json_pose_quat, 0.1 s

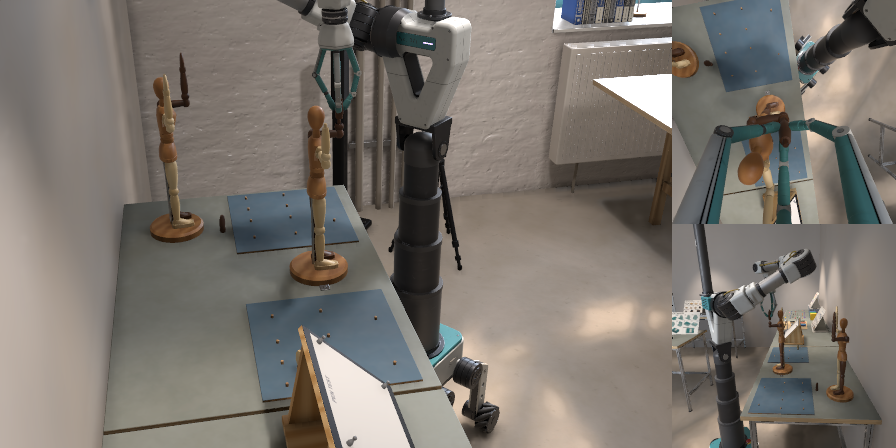R 331 -40 416, -2 3 -100, -17 99 3, 14, tips 0 -13 199, 13 7 199, -11 6 199. Base. Camera 1739 1081 1050, -69 -55 -47, -62 78 0
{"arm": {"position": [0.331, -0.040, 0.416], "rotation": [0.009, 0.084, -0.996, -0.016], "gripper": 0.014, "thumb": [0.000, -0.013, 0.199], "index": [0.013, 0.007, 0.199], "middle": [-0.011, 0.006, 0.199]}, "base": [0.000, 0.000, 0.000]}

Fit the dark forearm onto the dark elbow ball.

{"arm": {"position": [0.331, -0.040, 0.409], "rotation": [0.007, 0.084, -0.996, -0.012], "gripper": 0.000, "thumb": [0.000, 0.000, 0.195], "index": [-0.004, -0.002, 0.192], "middle": [0.006, -0.004, 0.191]}}
